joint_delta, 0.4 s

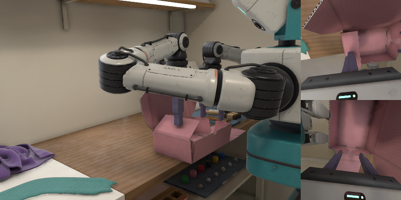R joints 94 38 -79 118 99 -100 -8, 372 -129 93, 1 0 -100, 100 -2 1, 71. L joints 100 33 -79 115 104 -101 83, 364 102 125, 0 0 -100, -2 -100 0, 0. Torso joints 307. Base. Camera -168 806 380, 67 -72 -20, -74 -67 -4

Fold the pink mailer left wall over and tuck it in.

R495500497498497502498497 L500500500499500500499500 B500500500
